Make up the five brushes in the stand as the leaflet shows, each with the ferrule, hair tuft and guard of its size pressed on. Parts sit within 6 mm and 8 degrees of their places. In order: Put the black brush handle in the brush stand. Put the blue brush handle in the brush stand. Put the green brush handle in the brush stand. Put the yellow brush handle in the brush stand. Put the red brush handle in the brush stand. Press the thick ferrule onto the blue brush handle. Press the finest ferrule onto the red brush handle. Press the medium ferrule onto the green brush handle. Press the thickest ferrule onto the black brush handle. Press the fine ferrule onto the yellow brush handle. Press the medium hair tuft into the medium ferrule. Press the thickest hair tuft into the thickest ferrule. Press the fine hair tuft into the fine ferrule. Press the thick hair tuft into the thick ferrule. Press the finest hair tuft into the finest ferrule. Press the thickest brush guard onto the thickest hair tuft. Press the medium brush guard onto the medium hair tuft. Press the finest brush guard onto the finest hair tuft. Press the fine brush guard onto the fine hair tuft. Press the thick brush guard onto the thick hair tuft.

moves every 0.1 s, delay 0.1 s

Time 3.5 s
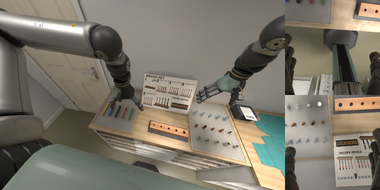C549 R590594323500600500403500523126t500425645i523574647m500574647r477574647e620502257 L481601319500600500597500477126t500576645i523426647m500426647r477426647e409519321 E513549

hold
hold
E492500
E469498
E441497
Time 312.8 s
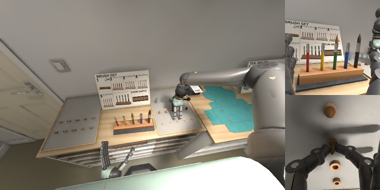C548 R565666361500600500514500401006t500488645i523586642m500511647r477582644e606552317 L469636282519469593598500480126t500576645i523426647m500426647r477426647e463601158 E492548

R500494499
R499491498m500488495r500497501
R499487498
R496480498
R491471496
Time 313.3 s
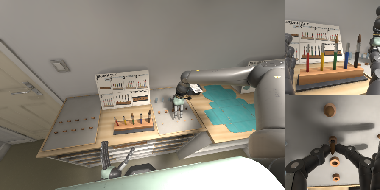C548 R565662361500600500514500401006t500488645i523586642m500511646r477579644e607550316 L469636282519469593598500480126t500576645i523426647m500426647r477426647e463601158 E492548

R485462493
R481455492
R478454491
R477457490
R476462489
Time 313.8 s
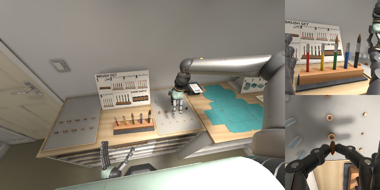C548 R556640358500600501514501401006t500488645i523586642m500511646r477579645e608541314 L469636282519469593598500480126t500576645i523426647m500426647r477426647e463601158 E492548

R473466489e489480503
R469467488e483472504
R467468487499500500500t500504499i500503498m500491497
R464469486t500502499i500505497m500494498r500504498e477473504
R464473485i500507495r500507497e475472503
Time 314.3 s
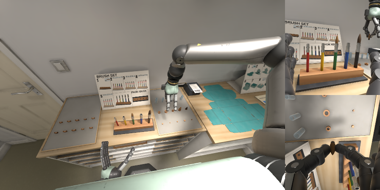C548 R540623352500600500514500401006t500488645i523587642m500511647r477579645e601529316 L469636282519469593598500480126t500576645i523426647m500426647r477426647e463602158 E492548

R464478485r500508496
R462484485i500505496r500507496
R462490484i500501499
R463496482e473495508
R462499480i500498501r500502499
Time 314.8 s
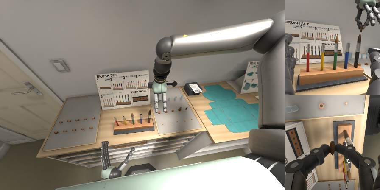C548 R520614344500600500514500401007t500487645i523593637m500511647r477588640e587520319 L469636282519469593598500480126t500576645i523426647m500426647r477426647e464602158 E492548

R460499480
R458499480i500498501
R459500481e464498505
R459500482
R459499483
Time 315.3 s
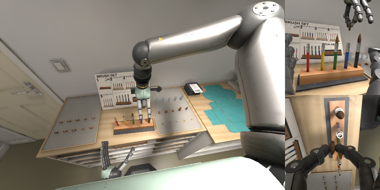C548 R498614333500600500514500401007t500487645i523590638m500511647r477590639e569518323 L469636282519469593598500480126t500576645i523426647m500426647r477426647e464601158 E492548

R461500486
R462501489
R463507491
R465520492
R473526494
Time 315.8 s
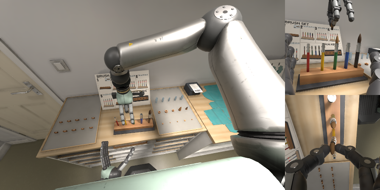C548 R477616327500600500514500401006t500487645i523590638m500511647r477590639e548520324 L469636282519469593598500480126t500576645i523426647m500426647r477426647e464601158 E492548

R486524497t500504499
R496517499500499501500t500503499i500499501e493508502
R500512499
R501507499
R500503499
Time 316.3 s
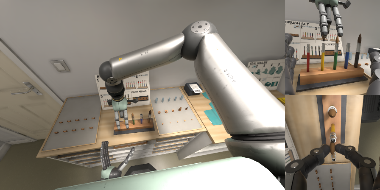C548 R471627326500600499515499401006t500487645i523590639m500511647r477590639e539527325 L469636282519469593598500480126t500576645i523426647m500426647r477426647e464602158 E492548

hold
R501500499
hold
hold
hold
hold
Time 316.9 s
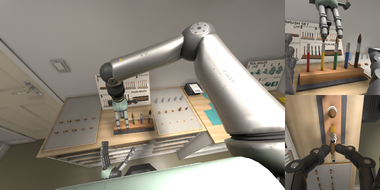C548 R471628326500600500515500401006t500487645i523589639m500511647r477590639e539527325 L469636282519469593598500480126t500576645i523426647m500426647r477426647e464602158 E492548

hold
R502499499
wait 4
R500500498
hold
R500500498
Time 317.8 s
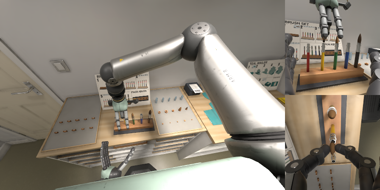C548 R471628326500600500515500401006t500487645i523589639m500511647r477590639e539527325 L469636282519469593598500480126t500576645i523426647m500426647r477426647e464602158 E492548

R501501499
R501502499
R501502499
R500502499
R500503499
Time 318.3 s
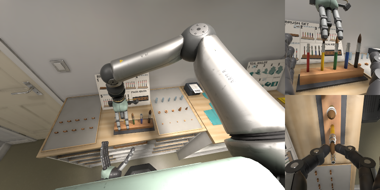C548 R471629326500600500515500401006t500487645i523589639m500511647r477590639e539528325 L469636282519469593598500480126t500576645i523426647m500426647r477426647e464602158 E492548

R501503499
R501503499
R501503499
R501502498
R501501498
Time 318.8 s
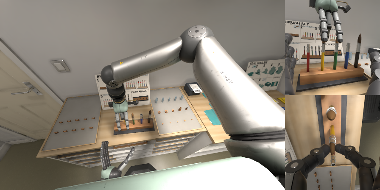C548 R471631326500600499515499401006t500487645i523589639m500511647r477590639e539529326 L469636282519469593598500480126t500576645i523426647m500426647r477426647e464602158 E492548

R501501499
R500502499
hold
R501502499t500504499m500493497
R501502500i500498501m500492497r500498501
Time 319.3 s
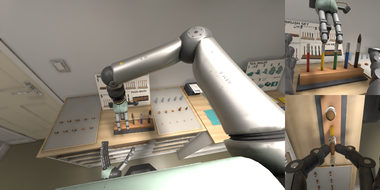C548 R471632326500600500515500401006t500487645i523589639m500511647r477590639e539530326 L469636282519469593598500480126t500576645i523426647m500426647r477426647e464602158 E492548

R501502500t500505498i500497502m500491496r500496503
Rt500506498i500495503m500490496r500494504
Rt500507497i500495503m500489495r500494503
Ri500495502r500497502
Ri500496502r500497501
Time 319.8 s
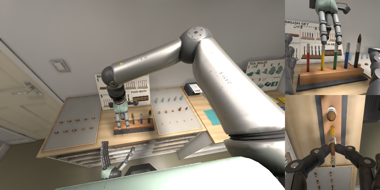C548 R471632326500600500515500401005t500488644i523584642m500511646r477583643e539530326 L469636282519469593598500480126t500576645i523426647m500426647r477426647e464602158 E492548

Ri500496502r500496502
R501499499t500506498i500496502r500497501
Rr500497501
hold
R500500499
R501499499
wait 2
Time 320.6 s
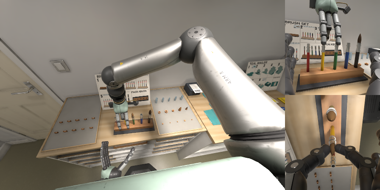C548 R471632326500600499515500401005t500488645i523578645m500511646r477578645e539530326 L469636282519469593598500480126t500576645i523426647m500426647r477426647e464602158 E492548

hold
R500500499t500505498m500492497
R500501498t500501499m500498499
R500502498t500499500m500501500
hold
Rt500499500m500501500
Rt500499500
Rt500496500m500503500
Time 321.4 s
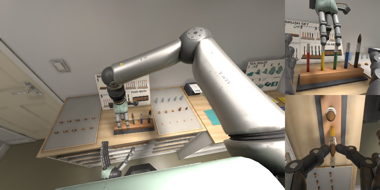C548 R471632326500600500515500401009t500486644i523578645m500513646r477578645e539530326 L469636282519469593598500480126t500576645i523426647m500426647r477426647e464602158 E492548

Rt500492500i500509495m500507500r500509495
Rt500492500i500514492m500507500r500514492
Ri500516490r500514492
Ri500513491m500503500r500512492
Ri500510493r500509493
